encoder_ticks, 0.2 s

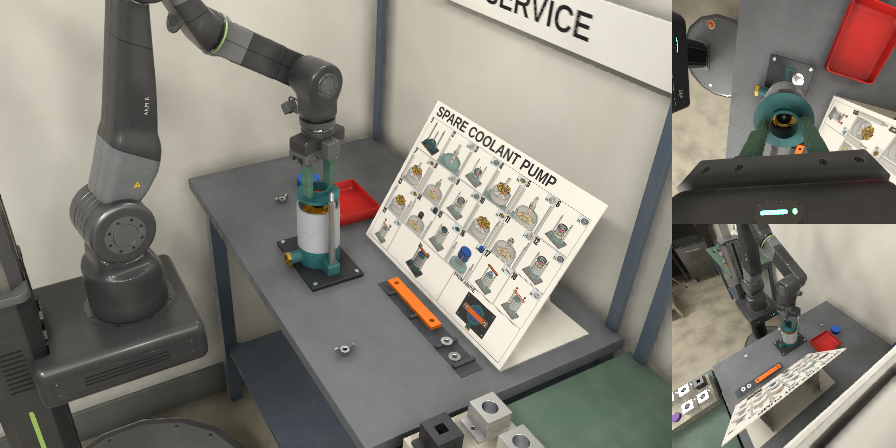R joints -10 22 99 0 59 80, 464 3 188, 0 0 -100, 94 34 -1, 47. Torso joints 466. Base. Camera -43 -1059 873, 38 74 -55, 89 -46 0
1937,2303,3176,2046,2716,2958,47,466,0,0,2048

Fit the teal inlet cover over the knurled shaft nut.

1937,2310,3183,2046,2702,2958,37,466,0,0,2048
